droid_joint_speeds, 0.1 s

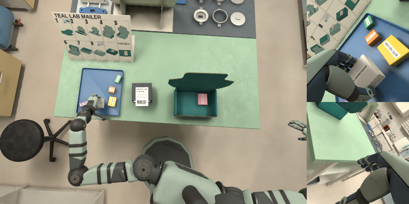R joints 134 59 7 53 -12 -73 -85, 514 -502 994, 10 14 -98, 57 80 17, 81, tips 12 -10 103, 18 88 105, 3 90 106, -11 90 102. L joints 92 123 96 108 60 2 -86, 279 597 916, 1 1 -100, -94 -34 -1, 54, tips 13 -9 105, 18 -78 107, 4 -74 105, -10 -75 102. Torso joints 688. Base. Camera 224 238 1964, 17 5 -98, 35 -94 1

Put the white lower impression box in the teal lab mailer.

[0.00, 0.00, 0.00, 0.00, 0.00, 0.00, 0.00, 0.00, 0.000, 0.000, 0.000, 0.000, 0.000, 0.000, 0.000, 0.000, 0.000, 0.000, 0.000, 0.000, 0.00, 0.00, 0.02, 0.01, 0.02, 0.00, 0.01, 0.51, 0.000, 0.000, 0.000, 0.000, 0.000, 0.000, 0.000, 0.000, 0.000, 0.000, 0.000, 0.000, 0.001, 0.000, 0.000, 0.00]
